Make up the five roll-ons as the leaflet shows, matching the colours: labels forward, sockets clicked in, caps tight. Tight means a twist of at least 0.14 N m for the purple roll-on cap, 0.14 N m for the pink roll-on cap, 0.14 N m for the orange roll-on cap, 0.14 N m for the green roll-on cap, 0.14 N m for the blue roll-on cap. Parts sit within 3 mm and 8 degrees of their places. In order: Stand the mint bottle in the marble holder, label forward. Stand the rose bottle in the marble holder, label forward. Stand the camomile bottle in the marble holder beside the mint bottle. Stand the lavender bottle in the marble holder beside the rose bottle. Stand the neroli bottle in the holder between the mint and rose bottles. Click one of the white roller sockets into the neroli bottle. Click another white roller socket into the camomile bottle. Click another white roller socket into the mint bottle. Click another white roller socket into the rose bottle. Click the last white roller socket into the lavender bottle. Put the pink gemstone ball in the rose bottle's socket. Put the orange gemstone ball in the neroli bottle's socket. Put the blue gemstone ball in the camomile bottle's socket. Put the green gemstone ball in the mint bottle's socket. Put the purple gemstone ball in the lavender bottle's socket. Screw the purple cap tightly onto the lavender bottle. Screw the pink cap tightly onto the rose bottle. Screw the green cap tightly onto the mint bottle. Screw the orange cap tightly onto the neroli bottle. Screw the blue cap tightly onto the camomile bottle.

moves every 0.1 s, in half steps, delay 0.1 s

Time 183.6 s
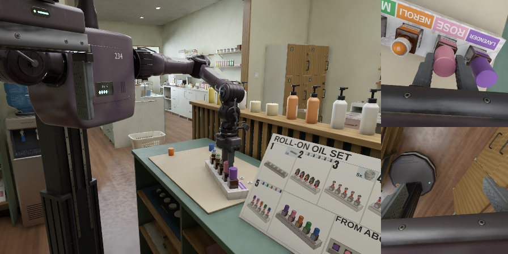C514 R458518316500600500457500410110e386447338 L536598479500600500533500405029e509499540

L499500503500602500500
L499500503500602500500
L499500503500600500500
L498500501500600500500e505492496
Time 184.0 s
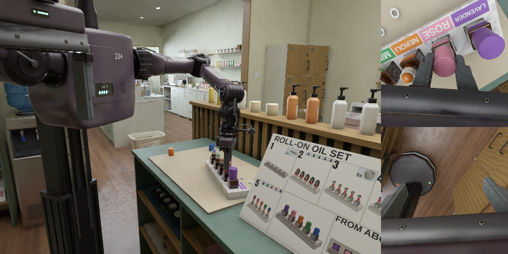C514 R458518316500600500457500410110e386447338 L536598479500600500457500410029e509498540

L498500501500602500500
L498500501500602500500
L499500503500600500500e504492494
L499500503500598500500
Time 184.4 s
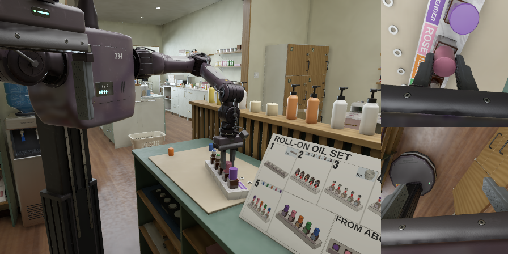C514 R458518316500600500457500410110e386447338 L536598479500600500410500457029e509497539

L498500501500588500500
L498500501500574500500
L498500501500556500500
L498500501500538500500
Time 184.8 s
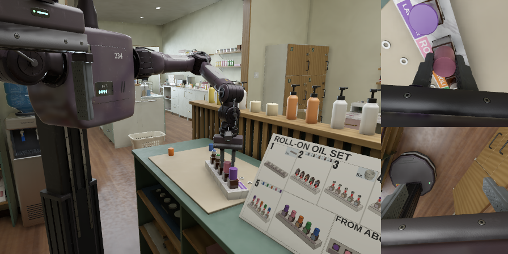C514 R458518316500600500457500410110e386447337 L536598479500600500405500531029e510496539

L498500501500522500500
hold
hold
L498500501500502500515
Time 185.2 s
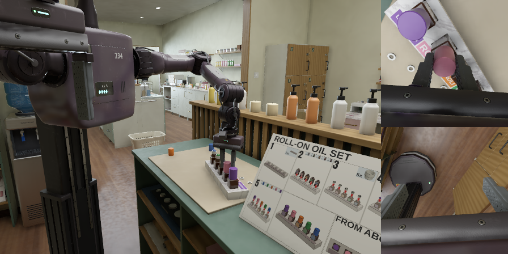C514 R458518316500600500457500410110e386447337 L536598479500600500412500547030e510495539

hold
hold
hold
L499494503e502492495
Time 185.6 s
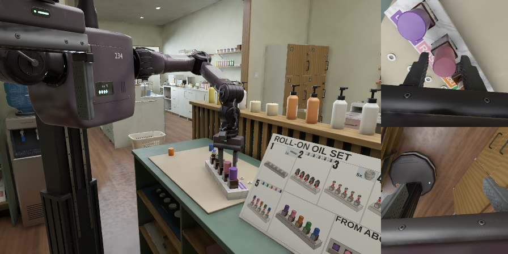C514 R458518316500600500457500410110e386447338 L536599479500600500412500547045e510495539

L501470502500496500500
L505444502500488500500
L521434505500462500500
L537438507500436500500
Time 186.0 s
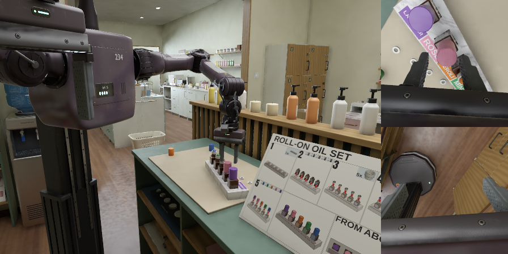C514 R458518316500600500457500410110e386447338 L537590479500600500408500540045e509493540

L548464507500420500500
L552494507500414500500
L553512509500412500500e520500475
L554516507500412500500e521500472
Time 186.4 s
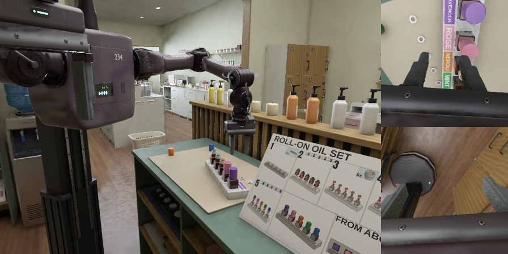C514 R458518316500600500457500410110e386447338 L547584480500600500401500488045e509492539

L552520507502412499500e522506470
L551520510501412497500e519514473
L552516507499414498500e520514469
L551520510500414500500e522514468
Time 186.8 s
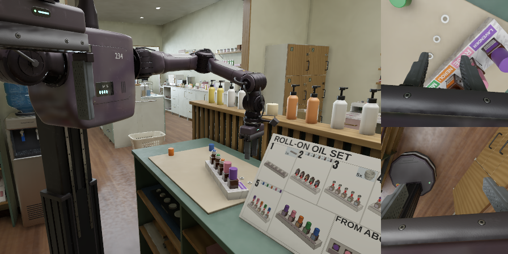C514 R458518316500600500457500410110e386447338 L560589482500600500431500428045e514493533

L552520507499412498500
L552520507499412498500
L552520507500412500500
L550520508502412499500
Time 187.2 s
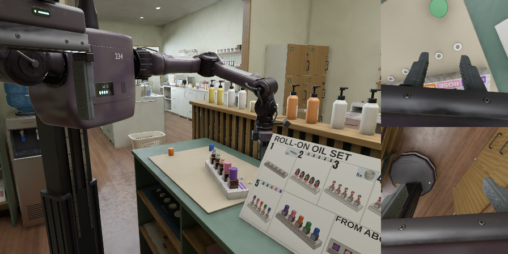C514 R458518316500600500457500410110e386447338 L572594483500600500492499400045e518497527

L550522508502412499500
L550526508499416498500
L539528506499434498500
L526528505502454499500
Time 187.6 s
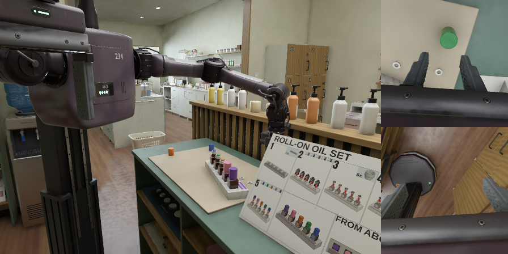C514 R458518316500600500457500410110e386447338 L585600485500600500561500421045e522504516

L512516502501476497500
hold
L497498503500500500500
hold
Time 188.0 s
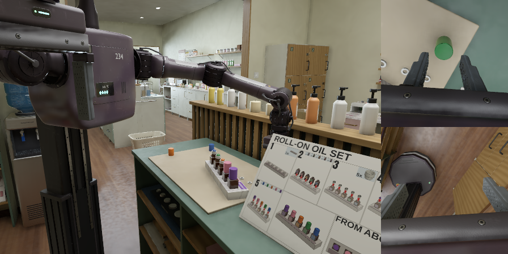C514 R458518316500600500457500410110e386447338 L588603485500600500573500431045e523507511

hold
L496520501
L497542503
L496548501
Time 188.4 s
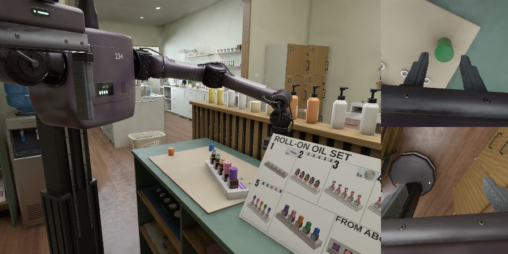C514 R458518316500600500457500410110e386447338 L588607485499600500573501431045e523508509

L496542501
L496528500
L496512501
hold
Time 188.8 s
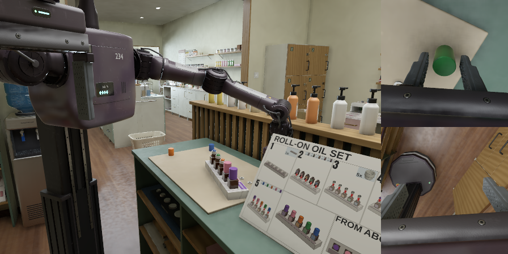C514 R458518316500600500457500410110e386447338 L588615485500600500572500431045e523514505

hold
L496498501500500500477
hold
hold
hold
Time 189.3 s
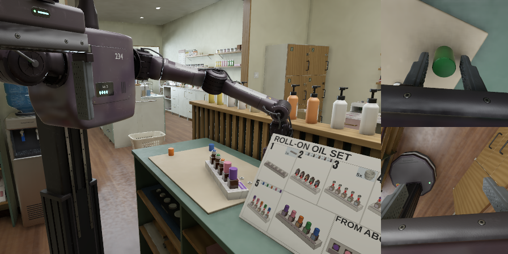C514 R458518316500600500457500410110e386447338 L588615485500600500572500431045e523514504

hold
hold
hold
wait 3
L494496500
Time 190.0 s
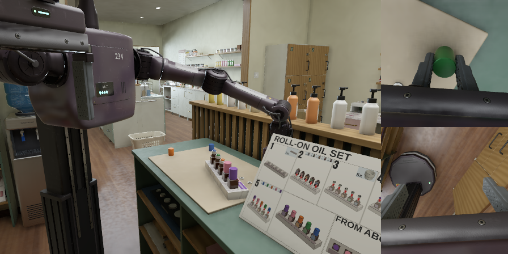C514 R458518316500600500457500410110e386447338 L588615486500600500572500431030e523514504

hold
hold
hold
L493470503499496498500
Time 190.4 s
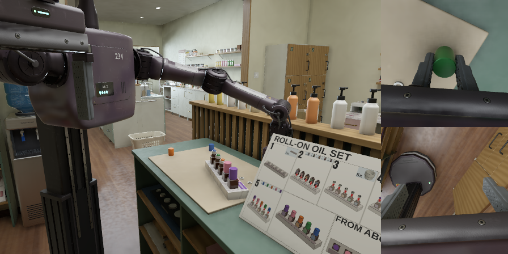C514 R458518316500600500457500410110e386447338 L588615485500600500572500431030e523514505

L485444506499488498500
L463436515500460500500e488462567
L440440524501430502500
L432452529499416503500
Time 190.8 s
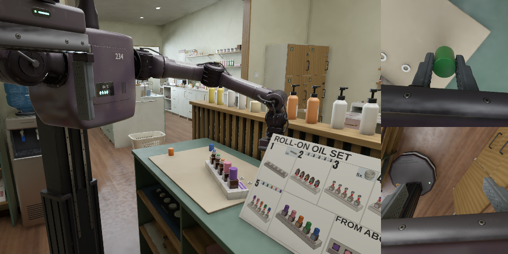C514 R458518316500600500457500410110e386447338 L582604487501600500586500449030e521508516

L430466530498412501500
L427474529500412500500
L427476529501412502500
L431476527499410503500
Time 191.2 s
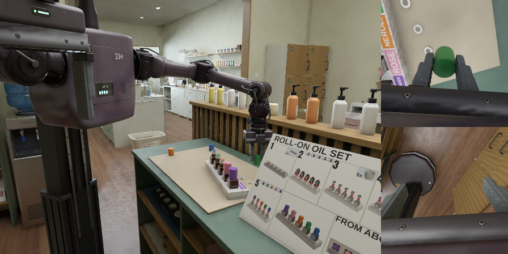C514 R458518316500600500457500410110e386447338 L569597493501600500600499505030e512505535

L429476528498410501500
L429474528500412500500
L427474529500412500500
L427476529499410503500
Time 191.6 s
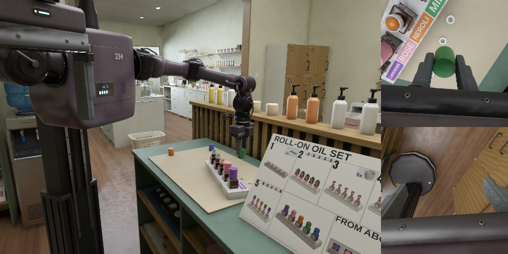C514 R458518316500600500457500410110e386447338 L554592499501600500574499567030e502503548

L431476527498410501500
L431478527498412501500
L433482526498414501500
L444494522501430502500
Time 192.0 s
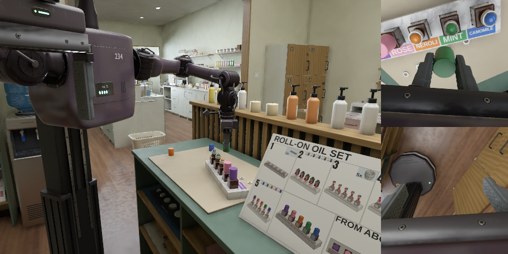C514 R458518316500600500457500410110e386447338 L539586506501600500514500599030e489499557

L461506515501452502500
L481508507500476500500
L494502502500492500500
hold
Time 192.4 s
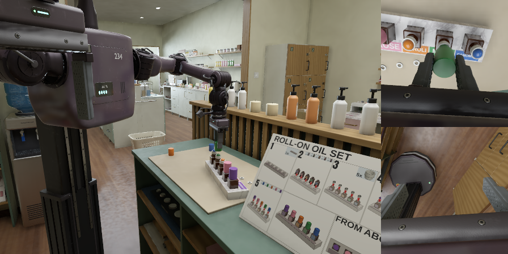C514 R458518316500600500457500410110e387447338 L530587509500600500475500597030e483496561

hold
hold
hold
L496508500500484500500
L497518499500472500500
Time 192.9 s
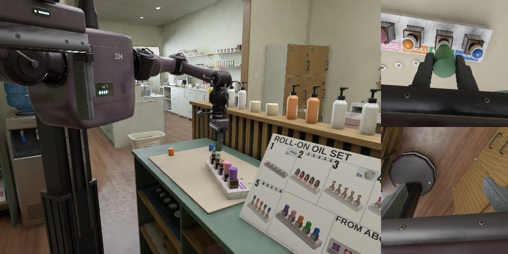C514 R458518316500600500457500410110e386447338 L530587509500600500475500597030e483496561

L497520499500478500500
L498520501499490498500
L498522501499496498500
L496524501
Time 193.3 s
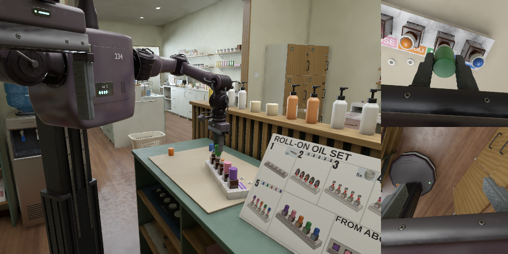C514 R458518316500600500457500410110e386447338 L530591509500600500461500592030e483497560

L498526501
L498524501
L498514501
hold
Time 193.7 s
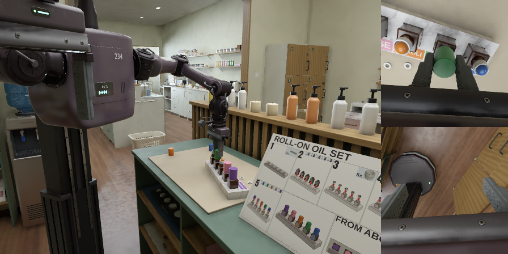C514 R458518316500600500457500410110e386447338 L530596509500600500460500592030e485498560

L496502501
hold
L496502501500504500500
L498502501500528500500
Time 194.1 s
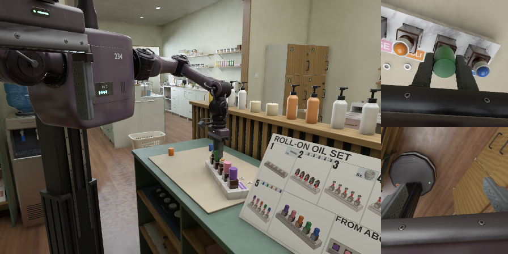C514 R458518316500600500457500410110e386447338 L530597509500600500460500592030e485498560

L498502501500558500500
L496502501500582500500
L496502501500598500500
L498502501500604500500
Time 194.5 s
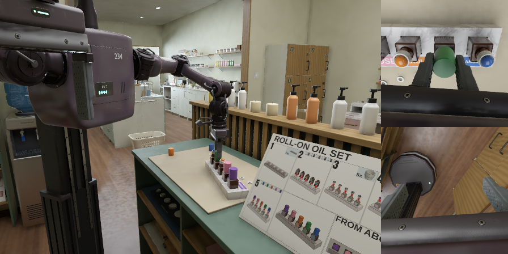C514 R458518316500600500457500410110e386447338 L530597509500600500489500599030e485498560

L498500501500606500500
L498500501500606500500
L498500501500604500500
L496500501500604500500
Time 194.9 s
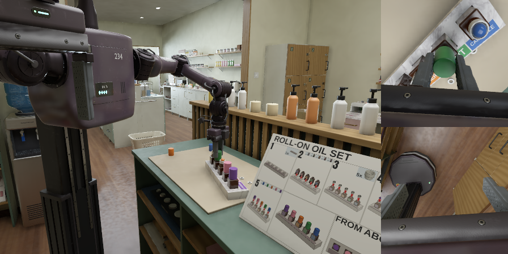C514 R458518316500600500457500410110e386447338 L530597509500600500571500571030e485498560

L496500501500604500500
L496500501500604500500
L496500501500604500500
L496500501500604500500
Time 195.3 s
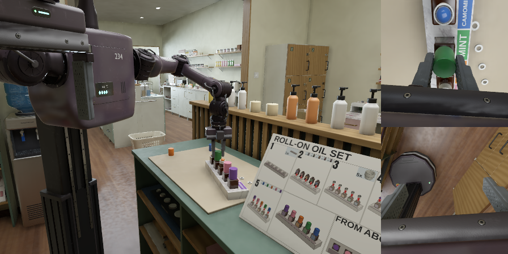C514 R458518316500600500457500410110e386447338 L530597509500600500600500509030e485498560

L496500501500604500500
L496500500500604500500
L496500500500604500500
L496500501500606500500
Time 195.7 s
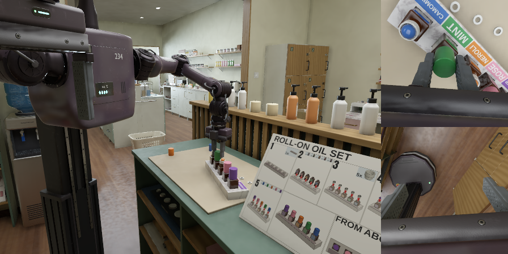C514 R458518316500600500457500410110e386447338 L530598509500600500569500428030e485498560

L496498501500604500500
L496498501502604499500
L496498501503604501500
L496498501501604502500
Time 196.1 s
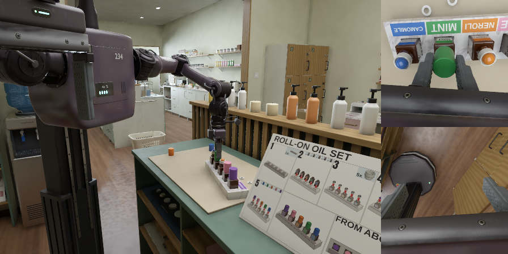C514 R458518316500600500457500410110e386447338 L530598509501600500495500400030e485497560

L496498501501604502500
L498498501500604500500
L498498501500604500500
L498498501500604500500
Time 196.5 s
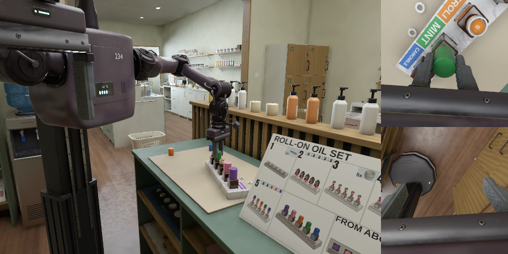C514 R458518316500600500457500410110e386447338 L530598509500600500425500434030e485497560

L498498501500604500500
L498498501500604500500
L496498501502600499500
L496498501502584499500
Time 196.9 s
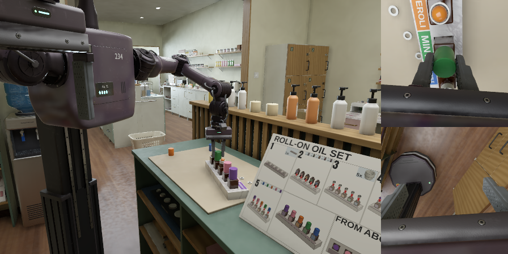C514 R458518316500600500457500410110e386447338 L530598509500600499400500508030e485497560

L496498501501562502500
L496498501501534502500
hold
hold
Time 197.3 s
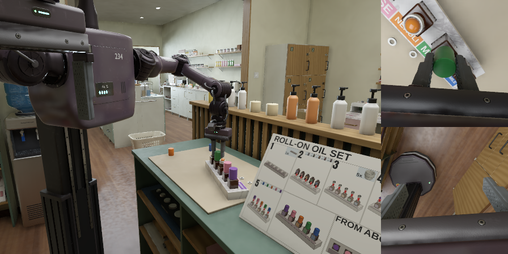C514 R458518316500600500457500410110e386447338 L530598509500600500415500553030e485497560

L498498501500500500515
L498498501500500500509
hold
hold
hold
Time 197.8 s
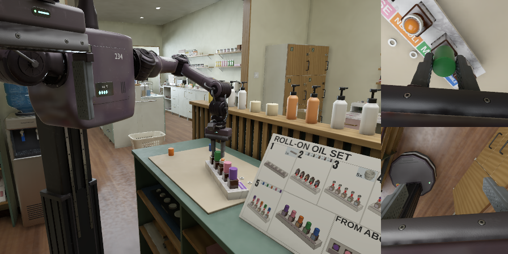C514 R458518316500600500457500410110e386447338 L530598509500600500415500553040e485497560

L497498499
L497498499500496500500
L498498501500470500500
L498498501500442500500
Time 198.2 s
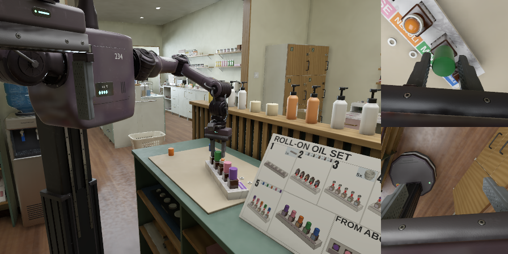C514 R458518316500600500457500410110e386447338 L530598509500600500413500549039e485497560

L498500501500418500500
L497500499500402500500
L497498499500396500500
L498498501500394500500
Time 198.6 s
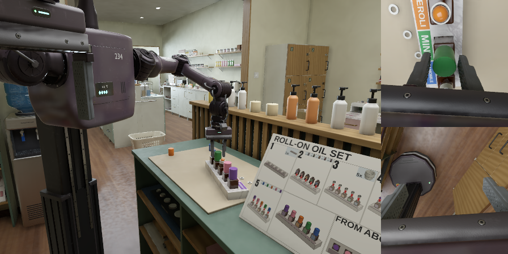C514 R458518316500600500457500410110e386447338 L530598509500600500401500486039e485497559

L498498501500394500500
L498498501500394500500
L496500501500394500500
L496500501500394500500
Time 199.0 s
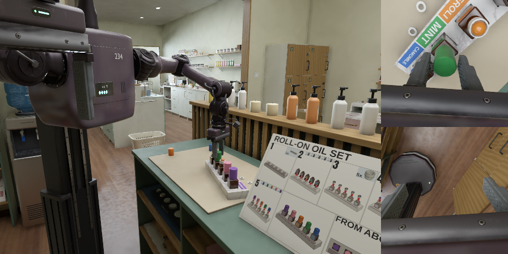C514 R458518316500600500457500410110e386447338 L530597509500600500443500418039e485497559

L498498501500394500500
L498498501500396500500
L498498501502396499500
L497498499502394499500
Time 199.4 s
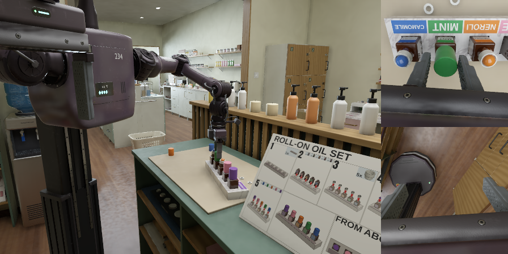C514 R458518316500600500457500410110e386447338 L530598509500600500520500402039e485497559

L497500499500394500500
L498500501500394500500
L498498501500394500500
L498498501500398500500
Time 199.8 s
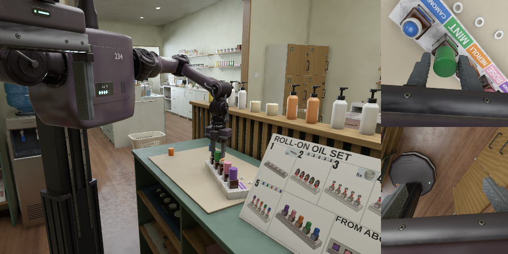C514 R458518316500600500457500410110e386447338 L530598509500600500580500440039e485497559

L498498501500414500500
L498498501500438500483
L498498501500466500500
hold
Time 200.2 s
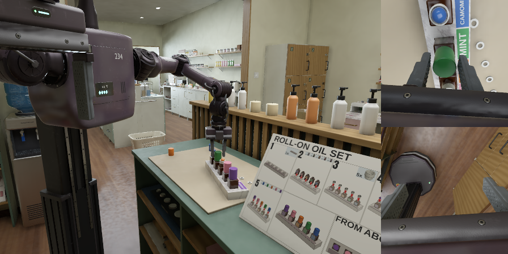C514 R458518316500600500457500410110e386447338 L530597509500600500600500503039e485497559

hold
L497500499
hold
L497500499500504500500
L497500499500530500490
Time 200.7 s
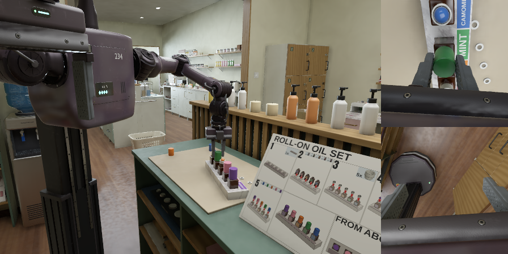C514 R458518316500600500457500410110e386447338 L530597509500600500600500505030e485497559

L498500501500558500500
L496500501500582500500
L496500501500598500500
L496500500500604500500
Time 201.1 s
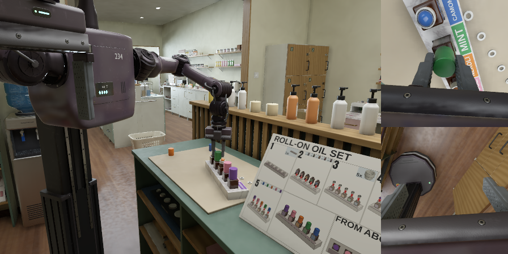C514 R458518316500600500457500410110e386447338 L530597509500600500594500465030e485497559

L496500500500606500500
L496500501500606500500
L496500501500606500500
L496500501501606502500
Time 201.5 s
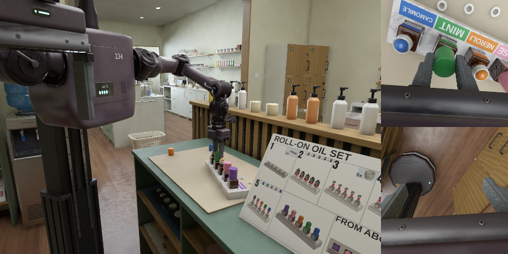C514 R458518316500600500457500410110e386447338 L530598509500600500548500412030e485497559

L496500501501606502500
L496500501500606500500
L496500501500606500500
L496500501501606502500
